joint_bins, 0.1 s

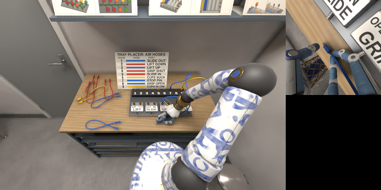R joints 41 38 30 124 9 38 51, 387 12 25, -14 45 -88, 26 -85 -47, 27, tips 0 -47 146, 8 4 147, -7 4 147. Torso joints 594. Base. Head 0 50. Camera 17 151 734, 64 0 -77, 0 -100 0

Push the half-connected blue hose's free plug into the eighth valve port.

136 139 130 120 133 139 121 47 128 128 128 128 128 128 128 128 128 128 128 128 128 128 128
